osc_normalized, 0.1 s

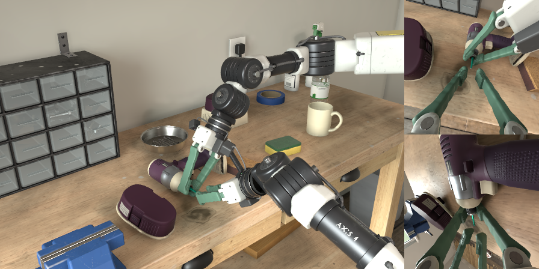R 814 0 24, 41 42 -81, -51 -63 -58, 15. L 761 40 36, 64 -53 -56, -64 -77 0, 20. Camera 670 934 623, 10 -90 -43, -99 -11 -1

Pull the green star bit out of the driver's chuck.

[-0.003, 0.006, 0.000, -0.051, -0.056, -0.050, 1.00, 0.000, 0.000, 0.000, 0.000, 0.000, 0.000, 0.67]
